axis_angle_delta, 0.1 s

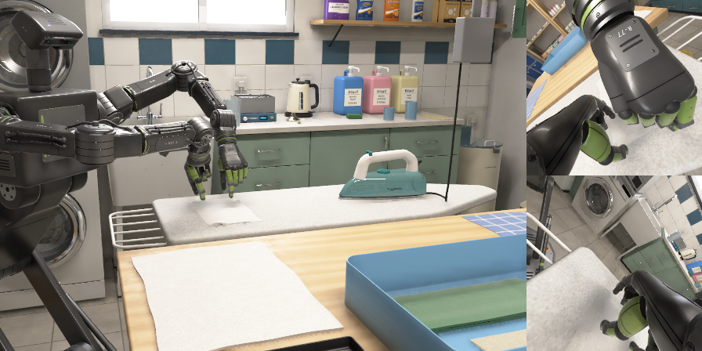R 396 224 32, 17 12 -98, -76 65 -5, 35, tips 15 13 124, 15 81 125, 6 43 74, -10 40 66, -21 39 60. L 456 290 33, -5 3 -100, -75 66 6, 35, tips 15 -13 124, 15 -81 125, 6 -43 74, -10 -40 66, -22 -39 59. Camera 1248 -1046 462, -44 87 -24, 89 45 1

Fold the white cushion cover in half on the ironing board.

right position: -0.1 0.0 -1.2; rotation: 0.29 -0.64 -0.71 0.1; thumb: 0.0 0.0 0.0; index: 0.0 0.0 0.0; middle: 0.0 0.1 0.0; ring: 0.0 0.0 0.0; little: 0.0 0.0 -0.1
left position: 0.1 -0.1 -1.2; thumb: 0.0 0.0 0.0; index: 0.0 0.0 0.0; middle: 0.0 0.0 0.0; ring: 0.0 0.0 0.0; little: 0.0 -0.1 -0.1
